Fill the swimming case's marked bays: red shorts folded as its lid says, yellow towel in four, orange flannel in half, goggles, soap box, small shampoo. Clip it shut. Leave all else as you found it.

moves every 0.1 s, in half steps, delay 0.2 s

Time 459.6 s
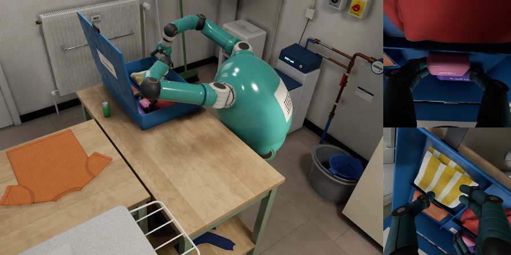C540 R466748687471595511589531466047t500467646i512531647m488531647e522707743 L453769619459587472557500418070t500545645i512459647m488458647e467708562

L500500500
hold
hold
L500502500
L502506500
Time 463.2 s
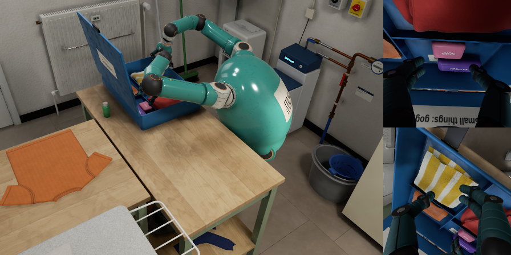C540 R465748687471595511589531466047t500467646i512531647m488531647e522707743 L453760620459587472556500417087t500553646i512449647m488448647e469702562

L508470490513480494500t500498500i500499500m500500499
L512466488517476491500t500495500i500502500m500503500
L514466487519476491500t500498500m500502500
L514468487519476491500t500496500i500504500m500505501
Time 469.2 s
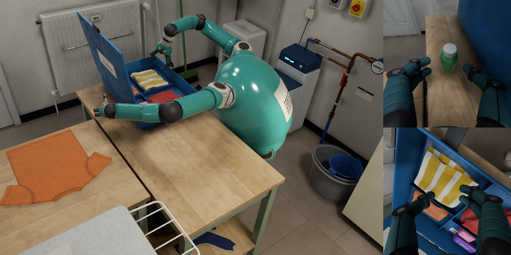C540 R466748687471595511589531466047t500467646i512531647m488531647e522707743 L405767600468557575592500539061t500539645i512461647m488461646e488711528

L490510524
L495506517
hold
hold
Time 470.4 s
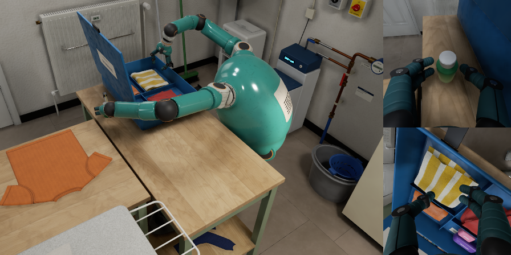C540 R466748687471595511589531466047t500467646i512531647m488531647e522707743 L404769605468557575592500539044t500530645i512469646m488469646e486711530

hold
Lt500494499i500505499m500505499
Lt500499500i500501500m500501500
Lt500495499i500504499m500504499
Lt500491498i500507499m500507499
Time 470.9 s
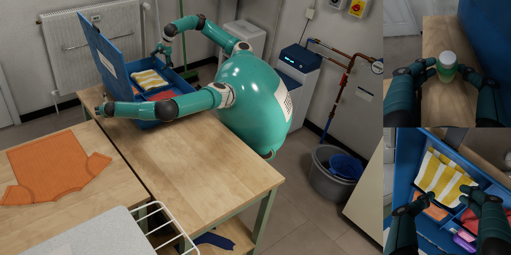C540 R466748687471595511589531466047t500467646i512531647m488531647e522707743 L404769605468557575592500539037t500526645i512473646m488472646e486711530

Lt500488497i500510498m500509498
Lm500509498
Lt500489497i500508498m500510498
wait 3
L504490489
L506480479
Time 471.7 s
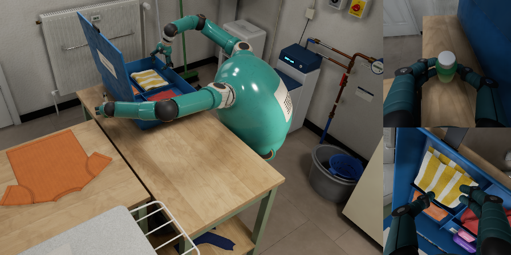C540 R466748687471595511589531466047t500467646i512531647m488531647e522707743 L404769605468557575592500539032t500523645i512476646m488474646e486711530

L507474472
L506472475
L506474475
L509478472
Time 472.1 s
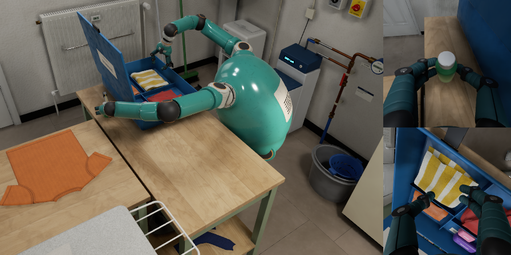C540 R466748687471595511589531466047t500467646i512531647m488531647e522707743 L405765601468557575592500539032t500523645i512476646m488474646e489710527

L521480460
L533478447498502498500
L538480440496502499500
L538484440496502499500
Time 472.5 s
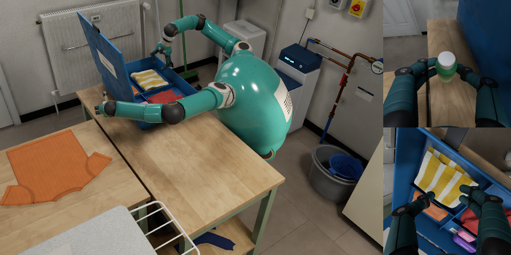C540 R465748687471595511589531466047t500467646i512531647m488531647e522707743 L408761593468558575592500539032t500523645i512476646m488474646e496711521

L538486440
L538486442498502498500
L537484445498502498500
L533482445496502499500
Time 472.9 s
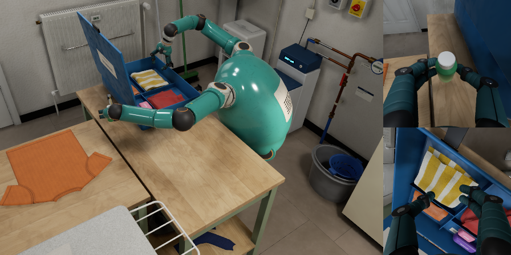C540 R465748687471595511589531466047t500467646i512531647m488531647e522707743 L417757580469560574592500538032t500523645i512476646m488474646e507712514

L531484446493500495500
L531486448491500496500
L533486449489500496500
L536484453489498494500
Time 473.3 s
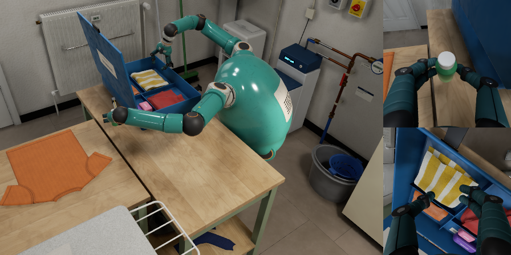C540 R466748687471595511589531466047t500467646i512531647m488531647e522707743 L424754568471563572593500538032t500523645i512476646m488474646e515714511

L540482452489498494500e536510487
L540482450489500496500
L536482451489500496500
L537482459489500494500
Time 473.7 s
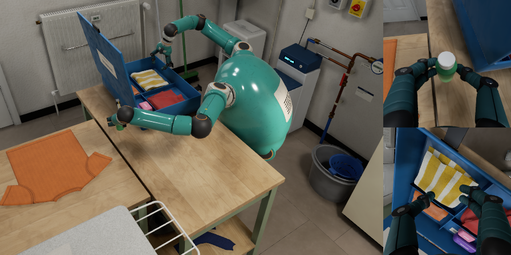C540 R466748687471595511589531466047t500467646i512531647m488531647e522706743 L432750558472570566592500539032t500523645i512476646m488474646e523715508

L543478480486496492500
L553476501484494493500
L559476510482492493500
L561476509482492491500
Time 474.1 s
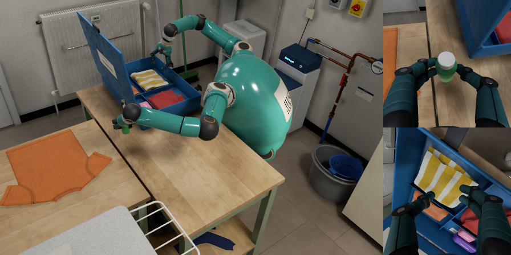C540 R465748687471595511589531466047t500467646i512531647m488531647e522706743 L441746551474577559591500541032t500523645i512476646m488474646e530714507

L563476509484492491500
L563476509484492491500e532500498
L563476511484492491500e529496501
L560476516484494491500e525492502
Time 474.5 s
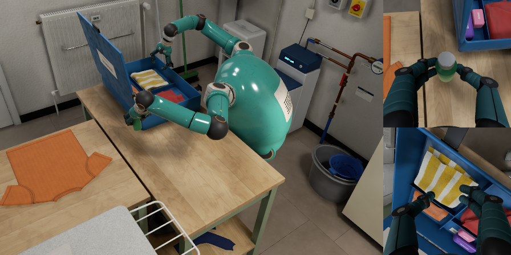C540 R466748687471595511589531466047t500467646i512531647m488531647e522706743 L456741553476586545588500547032t500523645i512476646m488474646e539713507

L544484539491494494500e509490503
L525492560495496497500e490492502
L514498569497496496500
L513496571500496498500
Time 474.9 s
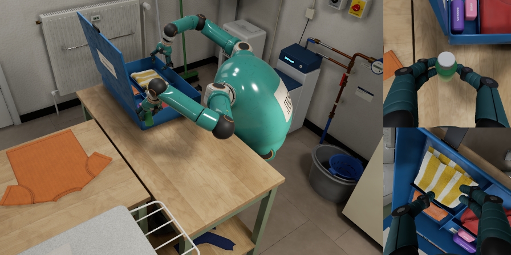C540 R466748687471595511589531466047t500467646i512531647m488531647e522707743 L465737560477590537586501551031t500523645i512476646m488474646e541711507

L511494569500496498500
L509494572500496498500
L507494572500496498500
L507496570500496500500
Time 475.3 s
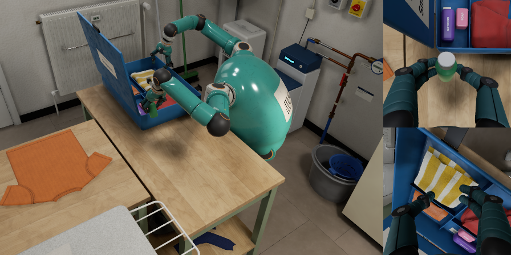C540 R466748687471595511589531466047t500467646i512531647m488531647e522707743 L468737573478591535584500554031t500523645i512476646m488474646e534708508

L491502565505496503500
L474506560512498508500
L467510555514498510500
L467510555514498510500
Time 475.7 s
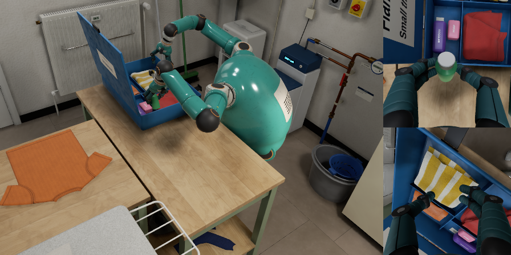C540 R466748687471595511589531466047t500467646i512531647m488531647e522707743 L467737588476590536583500556031t500523645i512476646m488474646e524706510

L467508555514498510500
L467506553514496512500
L467508553514496512500
L469508554514498510500
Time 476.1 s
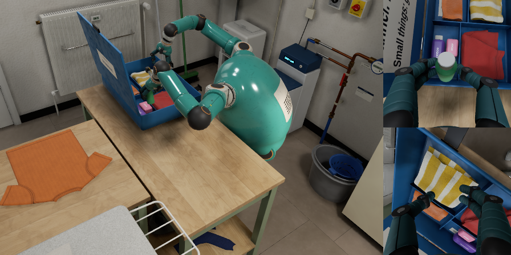C540 R466748687471595511589531466047t500467646i512531647m488531647e522707743 L459738600469584544582500558031t500523645i512476646m488474646e516705513

L469508554516498509500
L467508555516496511500
L467516551514498512500
L466524549514498512500
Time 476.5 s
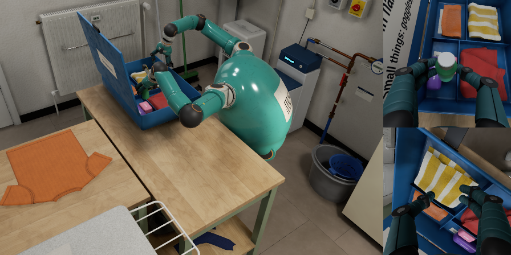C540 R465748687471595511589531466047t500467646i512531647m488531647e522707743 L452740612462576552580500560031t500523645i512476646m488474646e507706516

L466530547517498513500
L468532548517498513500
L466532549517498513500
L468532547514498512500
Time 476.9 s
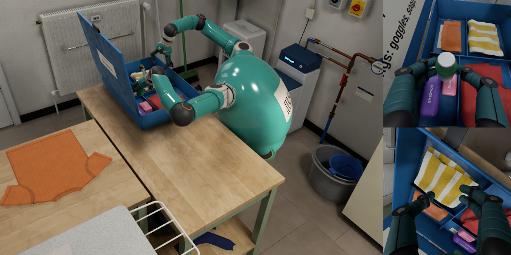C540 R466748687471595511589531466047t500467646i512531647m488531647e522707743 L445745623455566560579500561031t500523645i512476646m488474646e499708520

L479532528510498508500
L490532512
L496532503
L500532500500500500500
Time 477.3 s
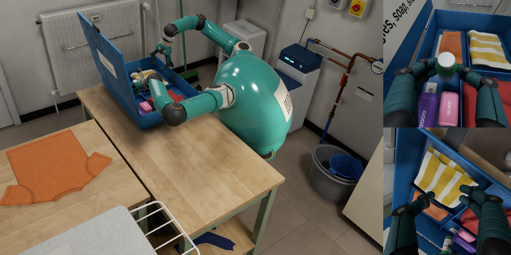C540 R465748687471595511589531466047t500467646i512531647m488531647e522707743 L439752631450558564579500562031t500523645i512476646m488474646e493712523

L500520498
hold
hold
L500500500
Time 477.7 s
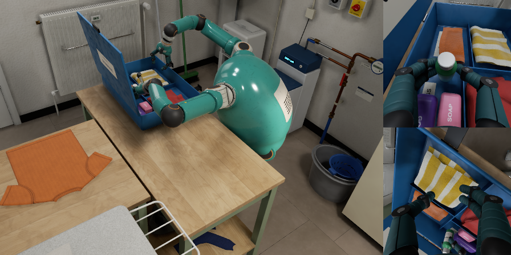C540 R465748687471595511589531466047t500467646i512531647m488531647e522707743 L439757631450557565579500562031t500523645i512476646m488474646e492713523

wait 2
L500510500
L500520500498500498500e496496503
L500524498495500497500
L500520498
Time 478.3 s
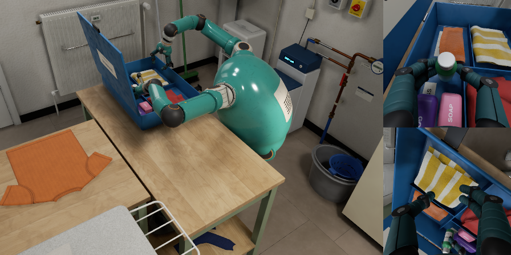C540 R466748687471595511589531466047t500467646i512531647m488531647e522707743 L439760631450558564579500562031t500523645i512476646m488474646e492713524

L502524498497500496500
L500522498497500496500
L500514500
L500506500
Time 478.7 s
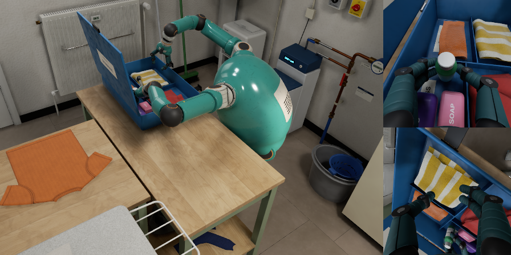C540 R466748687471595511589531466047t500467646i512531647m488531647e522707743 L439764631451560563579500562031t500523645i512476646m488474646e491714525

hold
hold
hold
L502504500
L502508500
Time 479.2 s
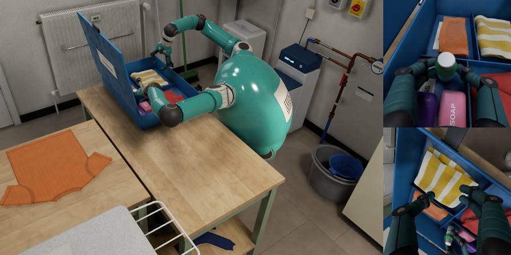C540 R466748687471595511589531466047t500467646i512531647m488531647e522707743 L439765631451561563579500562031t500523645i512476646m488474646e490714525

L502510500i500508499m500511497
L500508500
L500508500
L500508500
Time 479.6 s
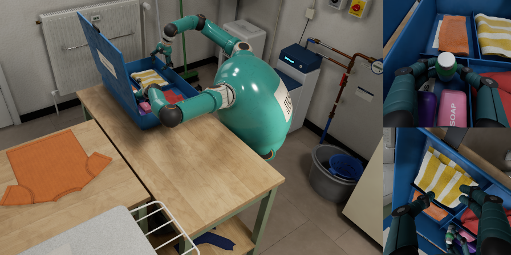C540 R466748687471595511589531466047t500467646i512531647m488531647e522707743 L439767631451561563579500562031t500523645i512476646m488474646e490714525

L500510500
L500498500
hold
L500500500
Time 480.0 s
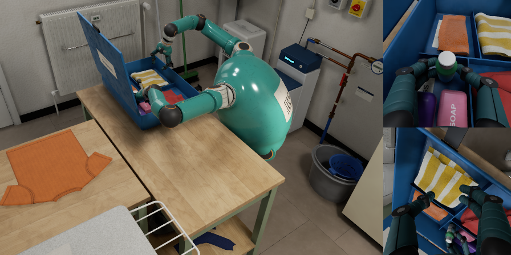C540 R466748687471595511589531466047t500467646i512531647m488531647e522707743 L439767631451561563579500562031t500524645i512476646m488475646e490715525

hold
hold
hold
Lt500494499i500504499m500505499
Lt500499500i500501500m500501500
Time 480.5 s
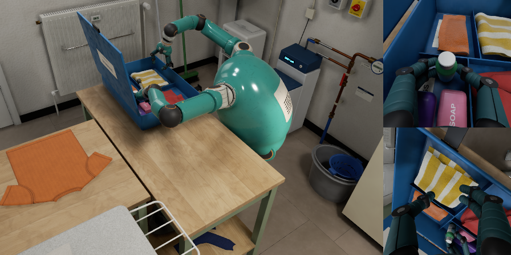C540 R466748687471595511589531466047t500467646i512531647m488531647e522707743 L439767631451561563579500562031t500524645i512476646m488475646e490715525

L500498500t500501500i500498500m500498500
Lt500502500i500497500m500497500
Lt500503500i500496500m500496500
Lt500509500i500492500m500492500
Lt500510500i500491500
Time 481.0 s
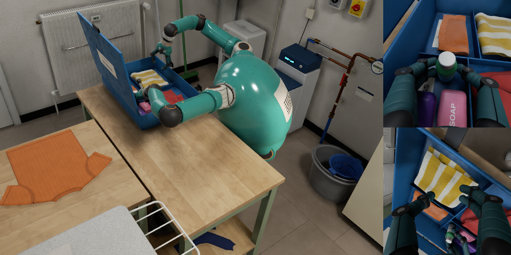C540 R466748687471595511589531466047t500467646i512531647m488531647e522707743 L439767631451561563579500562036t500526645i512474647m488472646e490715525

hold
hold
hold
L500498500m500499501
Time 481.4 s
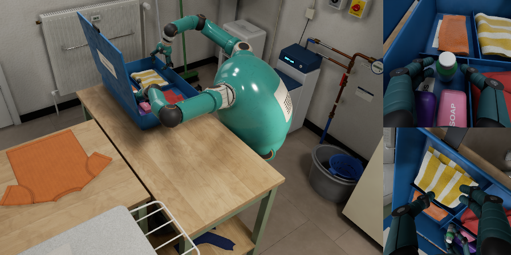C540 R466748687471595511589531466047t500467646i512531647m488531647e522707743 L439767631451561563579500562054t500536645i512465647m488465646e490715525

hold
hold
hold
L507490493
L512482488
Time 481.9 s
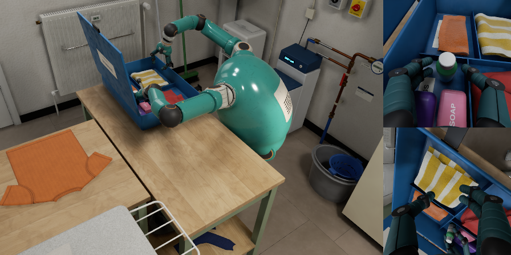C540 R466748687471595511589531466047t500467646i512531647m488531647e522707743 L439767631451561563579500562055t500536645i512465647m488464647e490715525

L513478483
L513478483
L511476482
L511476482498500500500
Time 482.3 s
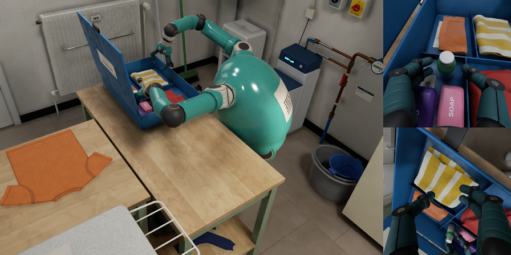C540 R466748687471595511589531466047t500467646i512531647m488531647e522707743 L441763628451561563579500562055t500536645i512465647m488464647e495712522

L515470481495500497500
L518462478493500493500
L518460478491500494500
L518460478491500494500
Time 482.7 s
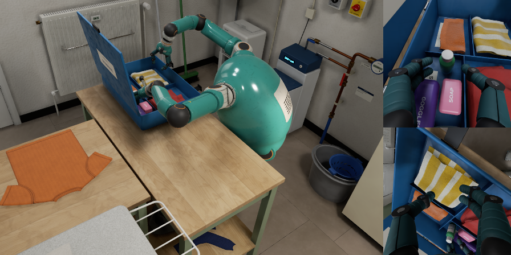C540 R466748687471595511589531466047t500467646i512531647m488531647e522707743 L444757624452563561579500562055t500536645i512465647m488464647e500709519

L518462478490500492500
L518464478490500492500
L512478486
hold
